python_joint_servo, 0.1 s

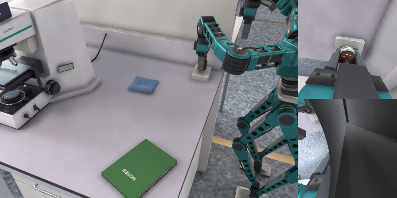R joints 117 5 -79 103 -61 96 -78, 279 55 209, 0 0 -100, 0 -100 0, 94. L joints 91 45 -85 104 92 -96 60, 444 185 67, 0 1 -100, 0 -100 -1, 47. Torso joints 170. Camera 241 1327 716, 31 -73 -60, -92 -39 -1
right.servo_j([2.040, 0.093, -1.387, 1.796, -1.063, 1.671, -1.368])
right.gripper.move(0.094)
left.servo_j([1.595, 0.783, -1.481, 1.822, 1.614, -1.678, 1.042])
left.gripper.move(0.047)
torso.move(0.170)

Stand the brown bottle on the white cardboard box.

left.servo_j([1.571, 0.763, -1.490, 1.815, 1.590, -1.654, 1.053])
left.gripper.move(0.037)
